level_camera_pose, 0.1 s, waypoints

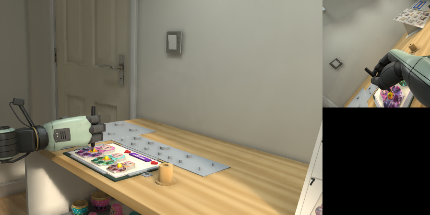R -195 232 1014, 28 8 96, 95 -13 -27, 5, tips 19 43 148, 26 69 149, 5 66 150, -16 63 145. Camera 1140, 0 18 98, 100 -3 0
R451558504528508596595487473005t500500500i500500500m500500500r500500500

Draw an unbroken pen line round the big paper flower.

R451558504528507596595487473000t502526490i499483492m501490495r500499499
